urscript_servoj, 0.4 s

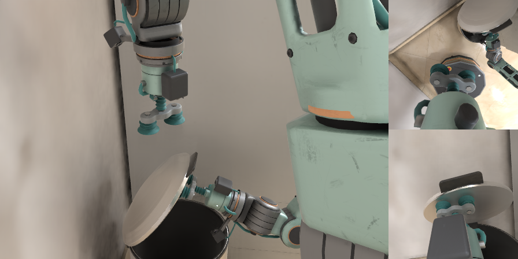R joints 49 8 58 61 -75 2 -112, 564 57 510, 66 65 37, 71 -71 0, 40. L joints 160 1 13 121 7 -40 8, 449 185 756, 0 0 -100, 0 -100 0, 40. Torso joints 355. Camera 0 482 1059, 67 -54 -50, -62 -78 1
servoj([0.8587, 0.1473, 1.0121, 1.0643, -1.3148, 0.0375, -1.9522]) # right
rq_move(0) # right
servoj([2.8001, 0.0159, 0.2252, 2.1108, 0.1163, -0.6973, 0.1326]) # left
rq_move(0) # left
set_torso([0.355])

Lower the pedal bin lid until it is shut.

servoj([0.7537, 0.3407, 1.0938, 1.2409, -1.2069, -0.0639, -2.0697]) # right
servoj([2.8022, 0.0162, 0.2250, 2.1098, 0.1166, -0.7002, 0.1322]) # left
set_torso([0.354])
